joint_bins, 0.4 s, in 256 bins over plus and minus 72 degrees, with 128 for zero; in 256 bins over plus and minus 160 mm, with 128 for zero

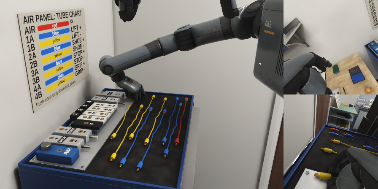R joints 53 54 -66 55 84 -109 -141, 506 -496 2, -6 -39 -92, -93 35 -8, 2, tips 18 32 105, 25 58 109, 6 44 68, -13 41 60. L joints 71 128 -44 114 -63 73 -164, 419 333 442, 0 0 -100, -100 0 0, 96, tips 17 13 122, 29 -106 123, 6 -107 125, -18 -107 121. Torso joints 795. Base. Camera 460 652 453, 1 -94 -35, -100 -1 0

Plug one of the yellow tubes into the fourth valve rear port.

128 133 130 136 129 125 131 0 128 129 128 128 128 128 128 128 126 128 129 127 129 130 127 129 129 127 127 255 128 128 128 128 128 128 128 128 128 128 128 128 128 128 128 128
